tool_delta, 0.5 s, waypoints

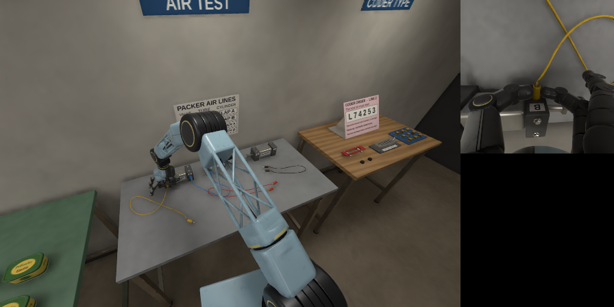R -393 870 703, -13 99 4, -91 -10 -40, 11, tips 0 -19 157, 30 94 176, 0 15 160, -30 94 176. Base. Camera 916, 0 65 76, 100 0 0

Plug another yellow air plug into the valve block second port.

R500500500500500500513t500494500i500528483m500507499r500528483 B500500500
